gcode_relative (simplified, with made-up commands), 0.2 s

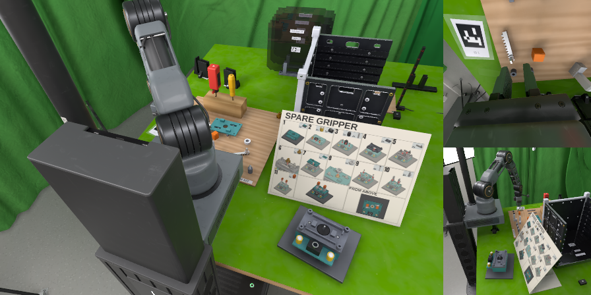R 376 287 96, 0 -1 -100, 3 -100 1, 24. Base. Camera -363 -300 851, 63 31 -71, 37 -93 -7

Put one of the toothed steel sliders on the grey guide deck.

G91 G1 X-1.7 Y8.0 Z-16.8 A0.1 B-0.2 C0.9 S24.4
